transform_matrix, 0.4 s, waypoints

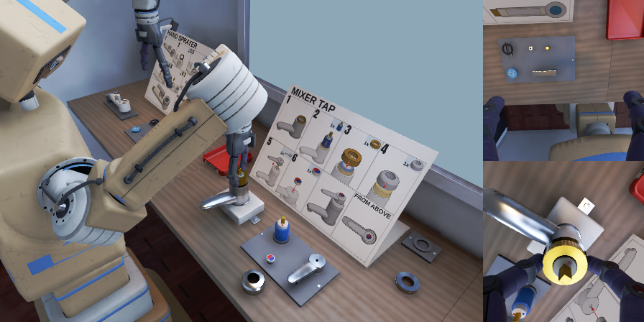R 398 -214 114, 0 0 -100, 84 55 0, 39, tips 0 -26 145, 0 29 146. L 382 147 271, 0 0 -100, 0 -100 0, 126, tips 0 75 146, 0 -74 147. Base. Camera -17 -727 677, 50 61 -62, 77 -64 0
right matrix: -0.548 0.836 -0.001 0.398 0.836 0.548 0.001 -0.214 0.002 0.000 -1.000 0.114; gripper: 0.039; thumb: 0.000 -0.026 0.145; index: 0.000 0.029 0.146
left matrix: 1.000 0.000 -0.002 0.382 0.000 -1.000 0.002 0.147 -0.002 -0.002 -1.000 0.271; gripper: 0.126; thumb: 0.000 0.075 0.146; index: 0.000 -0.074 0.147
base: 0.000 0.000 0.000

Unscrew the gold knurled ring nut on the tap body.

right matrix: -0.990 0.143 0.003 0.398 0.143 0.990 -0.002 -0.213 -0.003 -0.002 -1.000 0.116; gripper: 0.024; thumb: 0.000 0.007 0.129; index: 0.000 -0.020 0.120
left matrix: 1.000 0.000 -0.002 0.382 0.000 -1.000 0.000 0.147 -0.002 0.000 -1.000 0.271
